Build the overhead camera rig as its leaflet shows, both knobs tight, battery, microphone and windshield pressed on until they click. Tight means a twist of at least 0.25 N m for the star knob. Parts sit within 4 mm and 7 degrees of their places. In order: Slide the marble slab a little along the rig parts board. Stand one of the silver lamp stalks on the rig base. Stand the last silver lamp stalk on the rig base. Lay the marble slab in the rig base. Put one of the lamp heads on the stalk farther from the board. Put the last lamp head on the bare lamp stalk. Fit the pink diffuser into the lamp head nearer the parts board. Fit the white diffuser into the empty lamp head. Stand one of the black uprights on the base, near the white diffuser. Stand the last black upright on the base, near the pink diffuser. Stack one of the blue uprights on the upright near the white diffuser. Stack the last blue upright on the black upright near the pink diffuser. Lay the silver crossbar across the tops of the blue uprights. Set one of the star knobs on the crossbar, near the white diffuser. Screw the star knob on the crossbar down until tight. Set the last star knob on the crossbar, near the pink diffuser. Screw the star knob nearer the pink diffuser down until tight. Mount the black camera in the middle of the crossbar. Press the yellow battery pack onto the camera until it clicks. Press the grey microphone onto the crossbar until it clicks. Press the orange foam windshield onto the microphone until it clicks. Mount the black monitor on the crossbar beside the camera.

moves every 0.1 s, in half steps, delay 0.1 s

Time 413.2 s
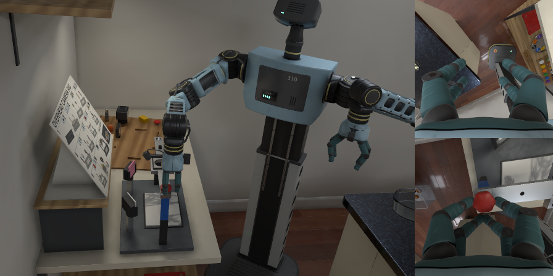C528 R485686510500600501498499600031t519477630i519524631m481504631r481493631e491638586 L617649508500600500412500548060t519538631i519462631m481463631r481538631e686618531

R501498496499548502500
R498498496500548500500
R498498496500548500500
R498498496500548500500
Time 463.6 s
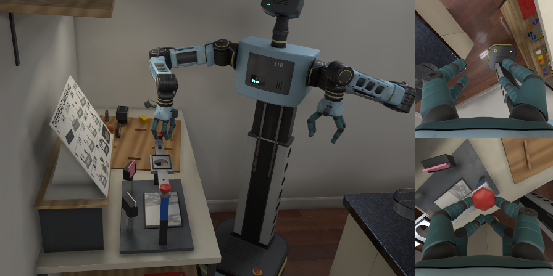C528 R472685597500600501547499588031t518476631i519524631m481508631r481497631e461632672 L612649550500600500412500548060t519538631i519462631m481463631r481538631e681618572

R495500497500550500500i502491498
R495500497500550500500i502489497m500488495r500512494
R494498498499550502500t500509497i502487496m500486493r500514493
R492498497499550502500t500511497i502485495m500484492r500516491e500496493
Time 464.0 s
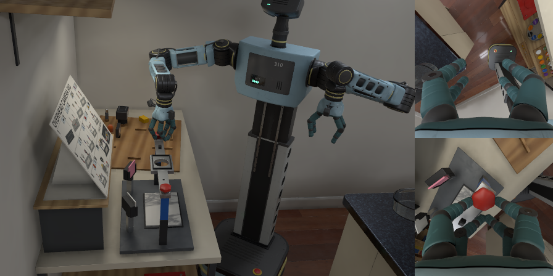C528 R471685595500600501571499570031t518476631i519524631m481508631r481497631e461632671 L612649550500600500412500548060t519538631i519462631m481463631r481538631e681618572

R492498497500550500500t500512496i502482494m500482490r500518490
R491498499500550500500t501513496i502480493m500480489r500520488
R493500500500550500500t501515495i501478492m500478488r500522487
R493500500500550500500i501478492
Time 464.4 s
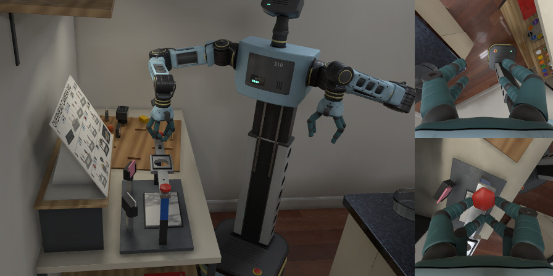C528 R470685594500600501588500547030t518477631i519524631m481507631r481497631e461632670 L612649550500600500412500548060t519538631i519462631m481463631r481538631e681618572

R492500502500550500500i501478492
R492498502500550500500i501478492
R491498503499550502500i501478492
R492498505499550502500i501478492
